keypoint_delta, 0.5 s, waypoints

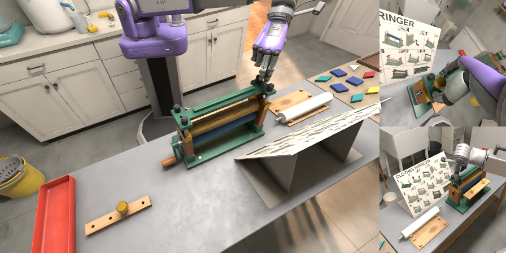R 221 313 476, 1 100 0, -49 0 -87, 46, tips 15 17 123, 24 78 123, 6 78 123, -8 31 78, -18 32 70. Base. Camera 586, -6 76 65, 100 7 0

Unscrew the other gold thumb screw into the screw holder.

R501500499529500475467499526t500500500i500500500m500500500r500500499l500500501
